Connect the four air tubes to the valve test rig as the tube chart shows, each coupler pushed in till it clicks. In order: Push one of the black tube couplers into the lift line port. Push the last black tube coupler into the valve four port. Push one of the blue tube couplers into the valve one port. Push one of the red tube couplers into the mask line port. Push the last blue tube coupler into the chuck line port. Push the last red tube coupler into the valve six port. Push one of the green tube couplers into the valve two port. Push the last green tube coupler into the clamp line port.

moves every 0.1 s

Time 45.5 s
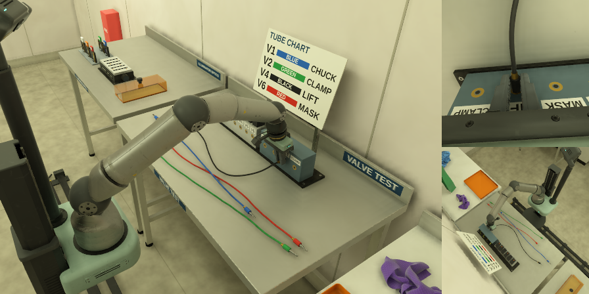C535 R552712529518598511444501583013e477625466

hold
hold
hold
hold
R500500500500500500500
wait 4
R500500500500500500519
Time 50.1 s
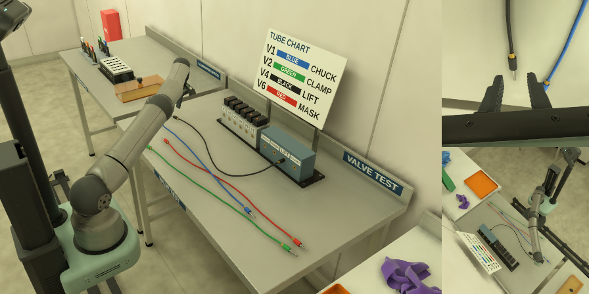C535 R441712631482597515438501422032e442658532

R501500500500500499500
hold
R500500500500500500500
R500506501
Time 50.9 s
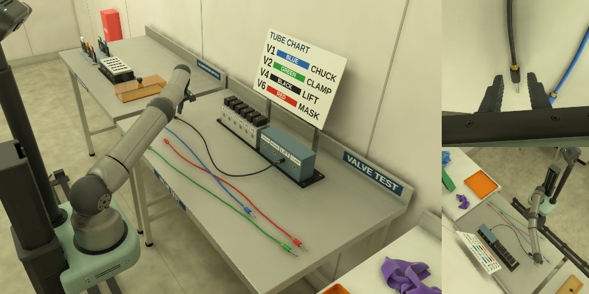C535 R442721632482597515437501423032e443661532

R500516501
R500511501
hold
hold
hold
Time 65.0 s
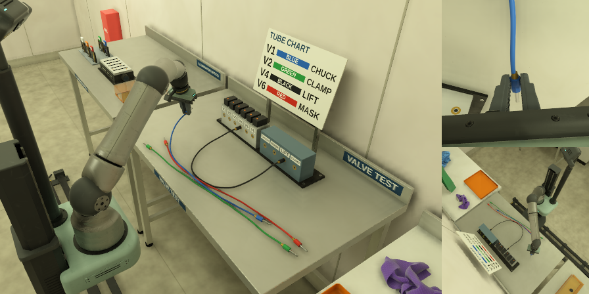C535 R459705608511597520412501548013e444622509

R529501491500518499500
R529503493500517500500
R530505495500517500500
R531507497500517500500
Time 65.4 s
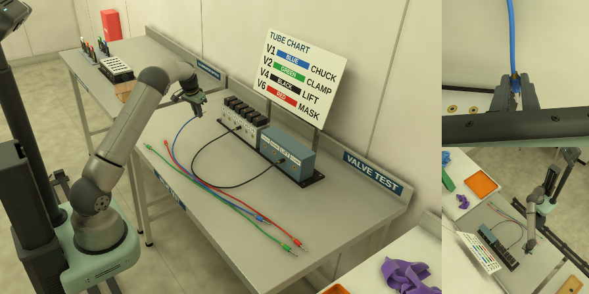C535 R472706605517597516429501570013e445623510

R529509501500516500500
R528510505500514499500
R524509508500508499500
R519507508500503500500
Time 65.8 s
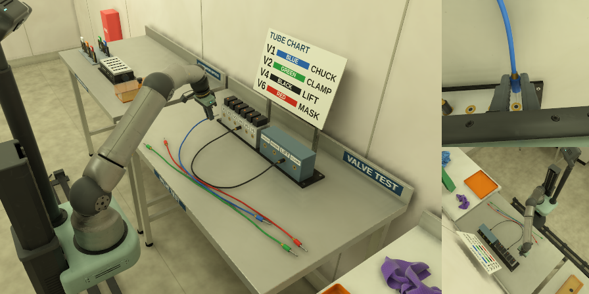C535 R484710607520597512444501583013e448630515

R511504505
hold
hold
R500500500
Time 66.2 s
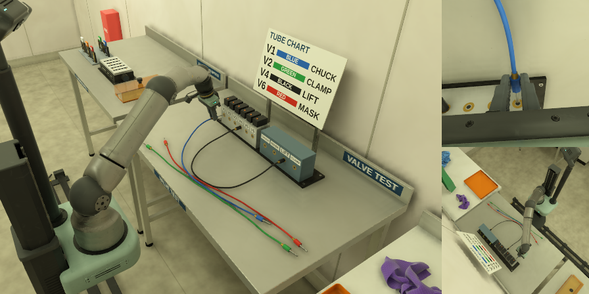C535 R487711608520597512444501583013e449633516

R502500501
R504501502
R504501503
R504500503
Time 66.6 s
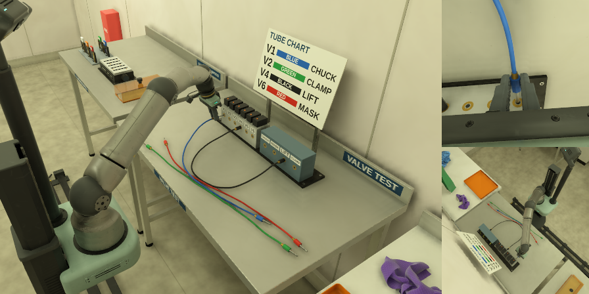C535 R488712609520597512444501583013e449635517

R504500503
R504500503
R505500503
R505499503
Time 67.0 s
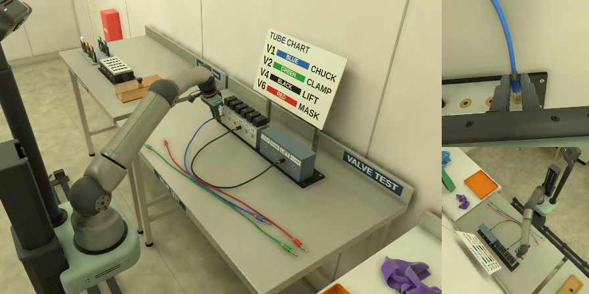C535 R490712610520597512444501583013e450637518

R505499503
R505499503
R505499503
R506499504
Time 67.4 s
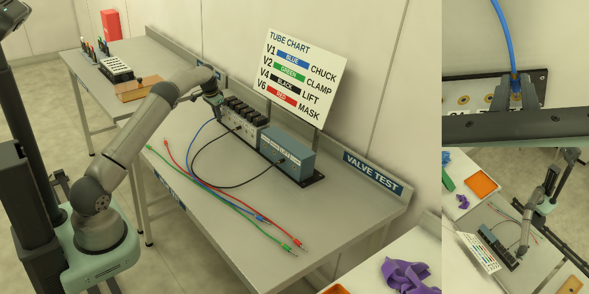C535 R492712611519597512444501583013e450640519

R506499504
R506499504
R507500504
R508500505
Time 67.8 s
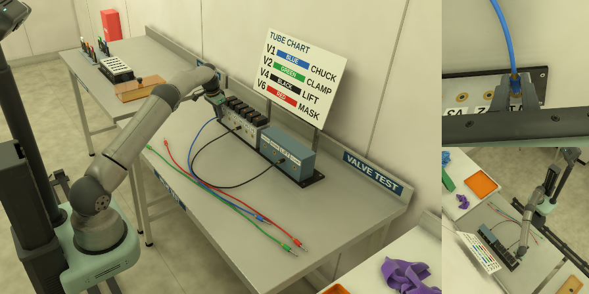C535 R493712612519598511444501583013e451642521

R508500505
R507500505
R507500505
R507500505
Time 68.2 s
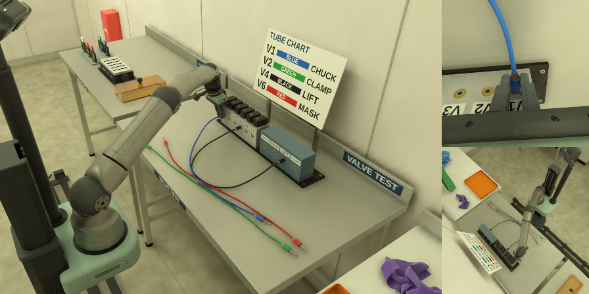C535 R495712613519598511444501583013e451645522

R509500506
R511500507
R501501501501500499500
R501501501502500498500
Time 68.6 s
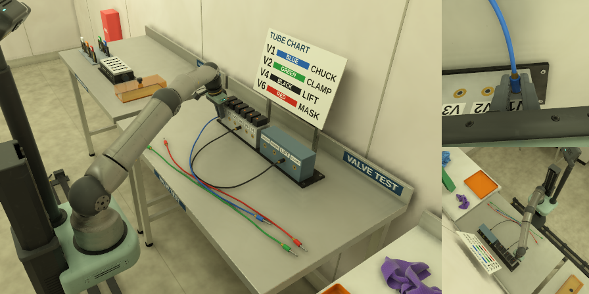C535 R495712613518598510444502583013e451646522

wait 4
R500500500500500500500
hold
hold
hold
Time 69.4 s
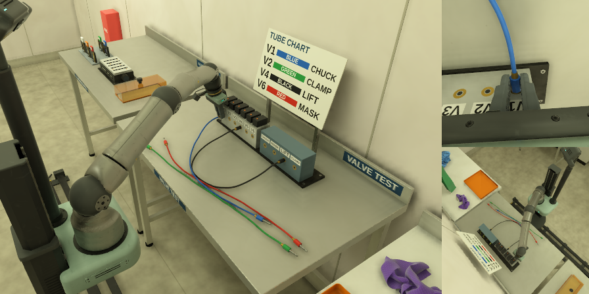C535 R495712613519598511444501583013e451645522

R500500500500500500519
hold
hold
hold
R500497499
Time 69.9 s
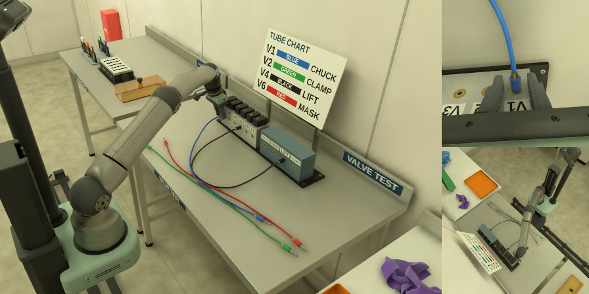C535 R495712613519598511444501583032e451645522

R498485496501501499500
R496473488502502499500
R496470473501507500500
R499475460500511500500
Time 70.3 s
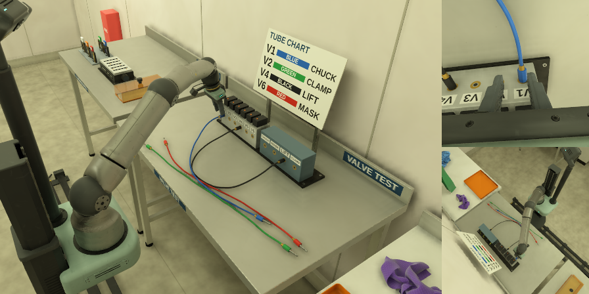C535 R494702607520597512449500586032e450633515

R504483452499513500500
R509489448500513500500
R512493447500513500500
R514495447499513501500
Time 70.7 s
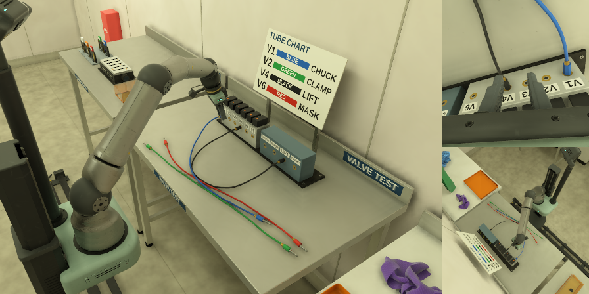C535 R497697584523597508467500594032e447616500

R515497448499513501500
R517498447500514500500e498481471
R517498448500514500500
R518499448499513500500
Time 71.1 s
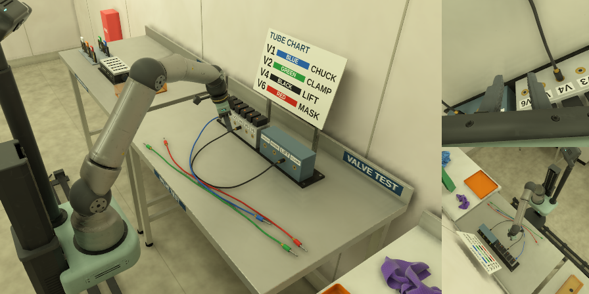C535 R504696561524597503487500599032e446607487

R518500449499513500500
R519500448500513500500
R520501449500513501500
R520501450500514501500
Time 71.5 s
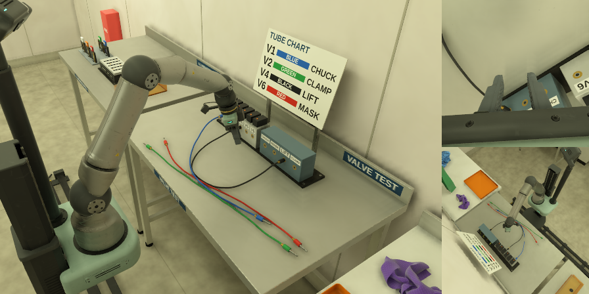C535 R513696538523597498507500600032e444602478

R520501450499513500500
R520502450499513500500
R521503449500513500500
R521504449500513500500
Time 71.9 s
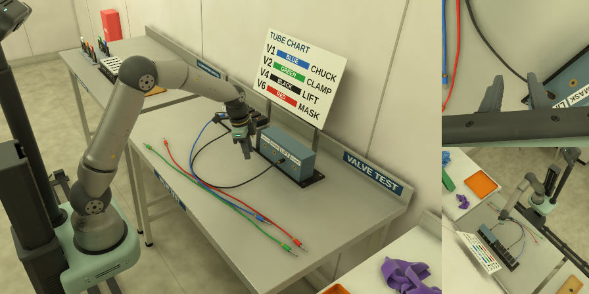C535 R522697516522597493527501596032e444600471

R521504449500513500500
R522505449500514500500
R521505449499514500500e510502486
R521505450499513500500
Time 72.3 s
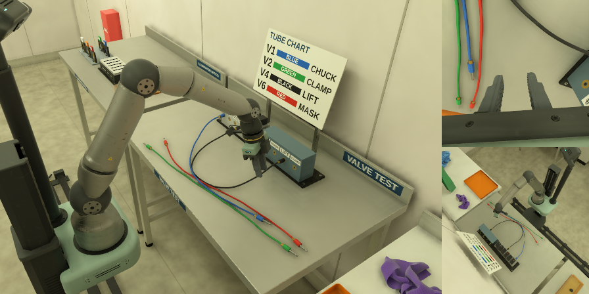C535 R531699493520597488547501588032e447600465

R522505450500513500500
R522506452500513500500
R522507452500513500500
R523508452500513500500
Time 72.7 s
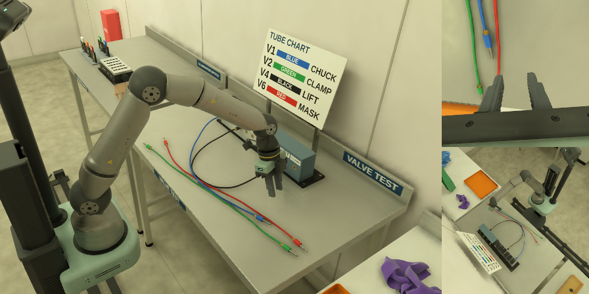C535 R541701472517597485564501577032e453603460

R523509452500513499500
R522511454500513499500
R519512459499511500500
R517514465499509500500
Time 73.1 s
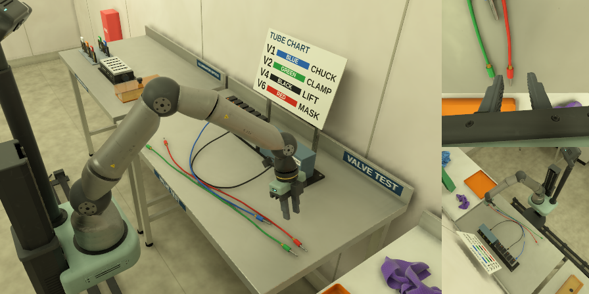C535 R551706451514597481577501564032e462608456

R513515474500507499500
R509516483500504500500
R504510492500502500500
hold
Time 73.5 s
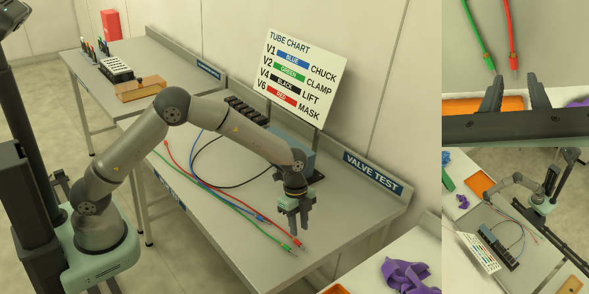C535 R555712443512597481582501558032e468613454

R499499500
hold
R500502500
R500511500
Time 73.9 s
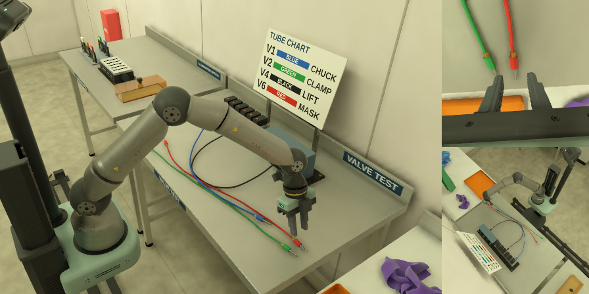C535 R555712443513597481582501557032e467613454

R499520500
R499522500500501500500e508507499
R499519500e507507499
R499517500e506506500
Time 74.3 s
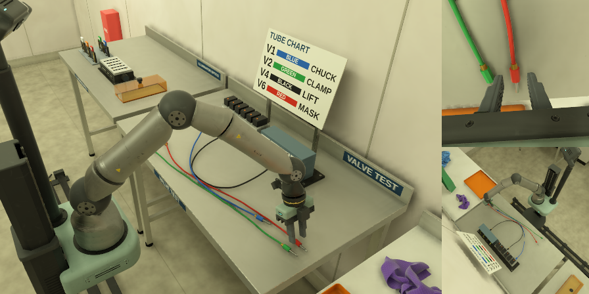C535 R555721443513597480582501557032e471616454

R500513501
hold
R500502500
hold
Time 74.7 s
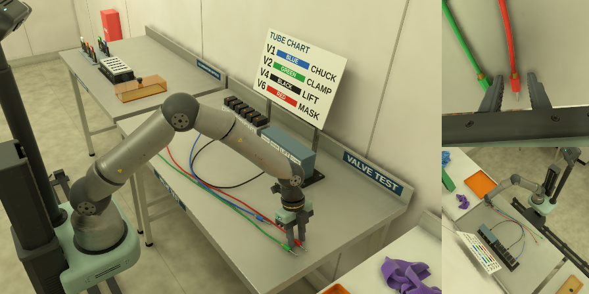C535 R555725443513597481582501557032e472617454

hold
R500500500500500500468
hold
hold
hold
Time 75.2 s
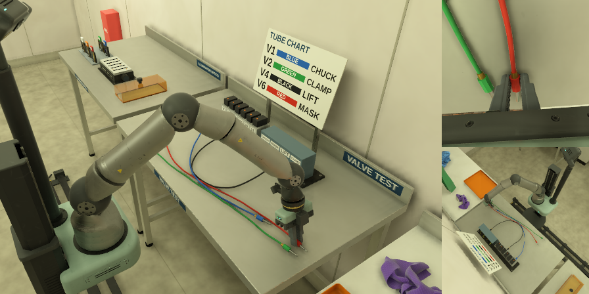C535 R555725443513597480582501557013e472617454

R499497501
R497487506500498500500
R494477512500494500500
R491475521500489500500
